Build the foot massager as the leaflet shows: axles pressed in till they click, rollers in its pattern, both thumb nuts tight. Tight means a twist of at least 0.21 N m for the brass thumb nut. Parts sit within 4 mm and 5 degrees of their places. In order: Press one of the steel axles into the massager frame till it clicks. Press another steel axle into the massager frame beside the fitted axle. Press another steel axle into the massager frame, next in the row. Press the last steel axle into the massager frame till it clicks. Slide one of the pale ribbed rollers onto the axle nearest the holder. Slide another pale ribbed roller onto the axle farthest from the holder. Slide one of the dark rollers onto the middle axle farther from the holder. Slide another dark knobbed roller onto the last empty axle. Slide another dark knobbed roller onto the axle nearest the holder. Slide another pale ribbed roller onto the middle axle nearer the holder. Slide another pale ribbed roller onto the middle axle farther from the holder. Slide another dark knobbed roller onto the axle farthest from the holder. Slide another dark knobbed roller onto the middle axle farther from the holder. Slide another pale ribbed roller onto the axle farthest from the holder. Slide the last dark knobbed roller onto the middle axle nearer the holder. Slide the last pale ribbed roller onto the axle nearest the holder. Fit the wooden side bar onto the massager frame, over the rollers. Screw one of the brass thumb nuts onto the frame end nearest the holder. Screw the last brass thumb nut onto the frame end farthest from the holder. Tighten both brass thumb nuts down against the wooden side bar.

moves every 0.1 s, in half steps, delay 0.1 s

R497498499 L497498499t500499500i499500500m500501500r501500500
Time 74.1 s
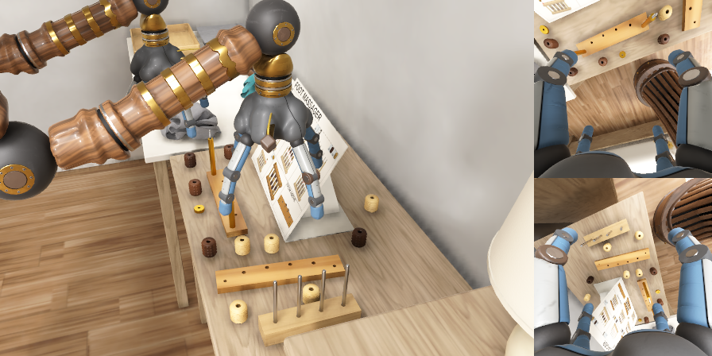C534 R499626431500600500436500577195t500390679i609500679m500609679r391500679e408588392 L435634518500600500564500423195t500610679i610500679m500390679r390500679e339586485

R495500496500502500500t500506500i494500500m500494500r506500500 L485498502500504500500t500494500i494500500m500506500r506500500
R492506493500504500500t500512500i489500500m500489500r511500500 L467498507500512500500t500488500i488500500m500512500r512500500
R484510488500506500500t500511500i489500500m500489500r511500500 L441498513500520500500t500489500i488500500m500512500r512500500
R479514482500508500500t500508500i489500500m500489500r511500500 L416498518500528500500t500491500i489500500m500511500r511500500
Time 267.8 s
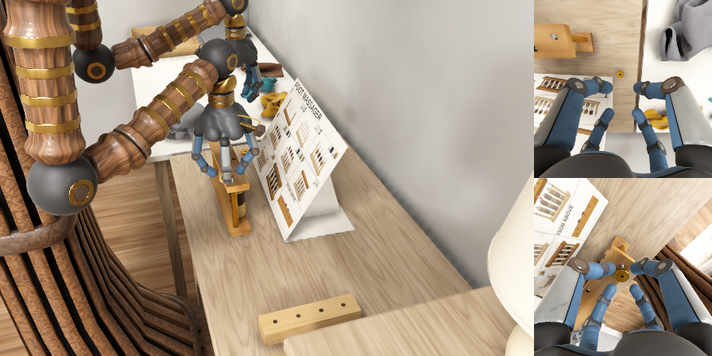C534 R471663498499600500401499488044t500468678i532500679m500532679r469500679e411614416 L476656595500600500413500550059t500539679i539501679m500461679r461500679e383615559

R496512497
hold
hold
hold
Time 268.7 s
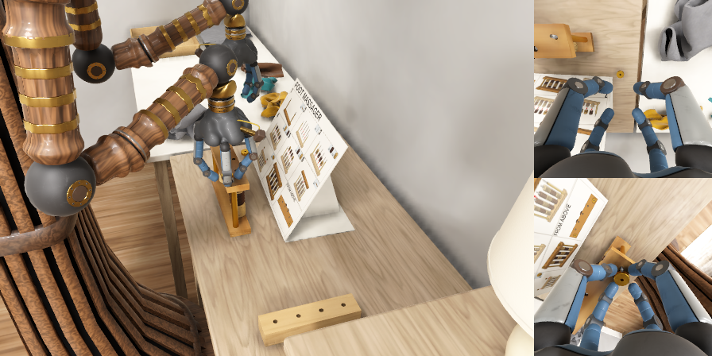C534 R471665498500600500401500488033t500474679i526500679m500527679r475500679e410614416 L476656595500600500413500550059t500539679i539501679m500461679r461500679e383615559

Rt500505500i495500500m500494500r506500500
Rt500500499i494500499m500493499r501500499
Rt500502499i498500499m500498499r503500499
Rt500507496i491500495m500491495r511500494
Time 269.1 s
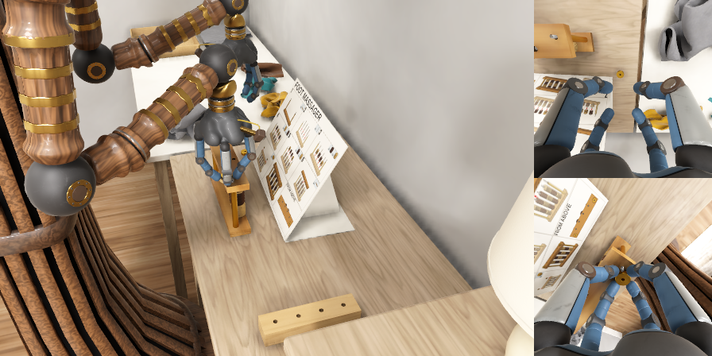C534 R471665498500600501401500488027t500476679i523500680m500522680r477500680e410614416 L476656595500600500413500550059t500539679i539501679m500461679r461500679e383615559

R499496498t500513494i485501491m501484491r519500490
R499488498t500516492i479500488m501479488r524500487
R499480498
R501478497t500514493
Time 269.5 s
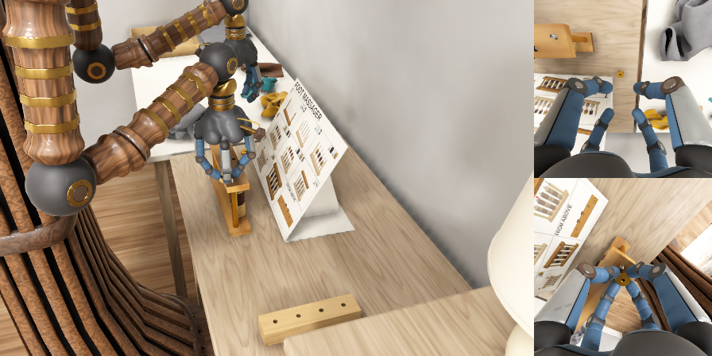C534 R471663498500600501401500488023t500479678i522500678m500522679r479500679e410614416 L476656595500600500413500550059t500539679i539501679m500461679r461500679e383615559

R503478496m500479488r522499488
R503480496
R503484496
hold
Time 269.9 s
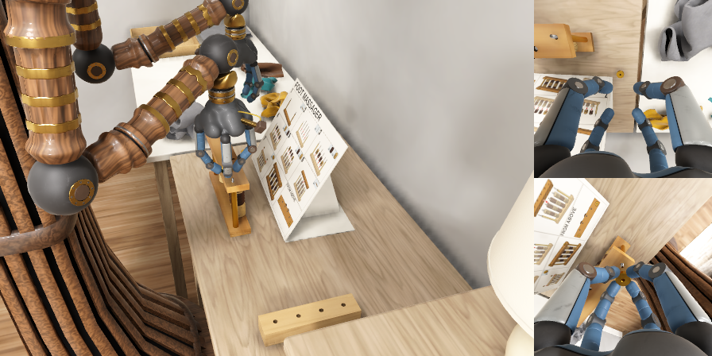C534 R472659497500600501401500488023t500479679i522500678m500521679r479500679e411614417 L476656595500600500413500550059t500539679i539501679m500461679r461500679e383615559

hold
R497498499
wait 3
R502498499
R504498500 L503498501 B498500500
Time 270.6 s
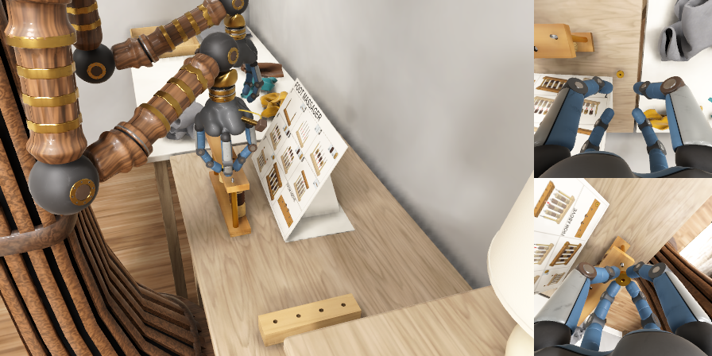C534 R472658497500600501401500488023t500479679i522500678m500521679r479500679e411614417 L476656595500600500413500550059t500539679i539501679m500461679r461500679e383615559

R508500502 L510498501 B495500500
R511500503 L513498502 B493500500
R514498501 L514498501 B491500500
R518498504 L518498504 B488500500
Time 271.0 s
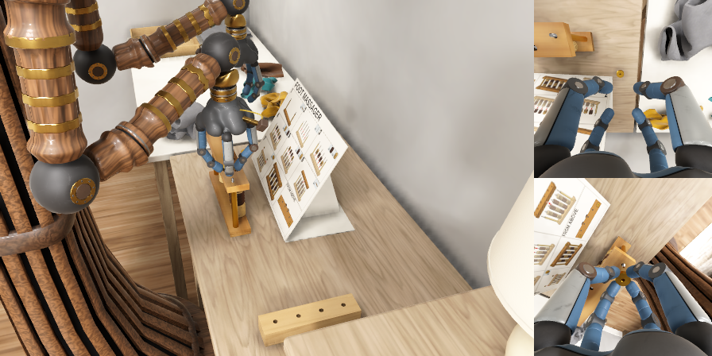C534 R473658498499600501401500488023t500479679i522500678m500521679r479500679e410614418 L476656595500600500413500550059t500539679i539501679m500461679r461500679e383615558

R522498506 L522498506 B487500500
R524498505 L525498507 B486500500
R528500505 L526500506 B485500500
R529498507 L528498505 B485500500
